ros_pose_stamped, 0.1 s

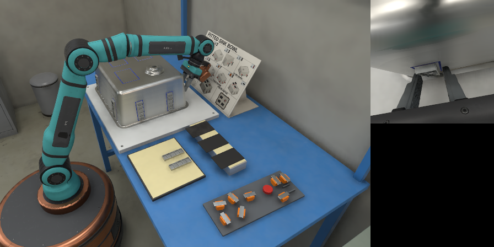R 701 -243 68, -49 12 -86, 24 97 0, 36. Base. Camera -126 -1105 794, 55 56 -63, 71 -70 0
pose: {position: {x: 0.7013, y: -0.2430, z: 0.0680}, orientation: {x: -0.117, y: -0.958, z: -0.032, w: 0.260}}
gripper: {position: 0.0364}
base: {forward: 0.0000, left: 0.0000, turn_left: 0.000}

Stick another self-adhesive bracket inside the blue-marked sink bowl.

pose: {position: {x: 0.7043, y: -0.2446, z: 0.0687}, orientation: {x: -0.117, y: -0.958, z: -0.032, w: 0.261}}
base: {forward: 0.0002, left: 0.0001, turn_left: 0.000}
